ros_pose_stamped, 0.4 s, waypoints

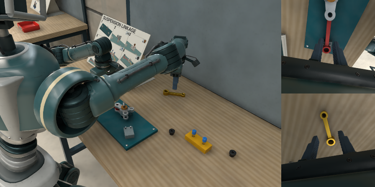R 624 -212 69, 0 0 -100, -92 -38 0, 48. L 348 -25 106, 0 0 -100, -98 19 0, 24. Base. Camera -222 -638 687, 65 49 -59, 60 -80 -1
right_pose: {position: {x: 0.6236, y: -0.2122, z: 0.0687}, orientation: {x: 0.832, y: -0.555, z: 0.001, w: 0.001}}
right_gripper: {position: 0.0480}
left_pose: {position: {x: 0.3484, y: -0.0254, z: 0.1063}, orientation: {x: -0.637, y: 0.771, z: -0.002, w: 0.001}}
left_gripper: {position: 0.0239}
base: {forward: 0.0000, left: 0.0000, turn_left: 0.000}

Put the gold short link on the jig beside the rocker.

left_pose: {position: {x: 0.3397, y: 0.1248, z: 0.1311}, orientation: {x: -0.497, y: 0.868, z: -0.001, w: 0.001}}
left_gripper: {position: 0.0459}
base: {forward: -0.0003, left: -0.0002, turn_left: 0.000}
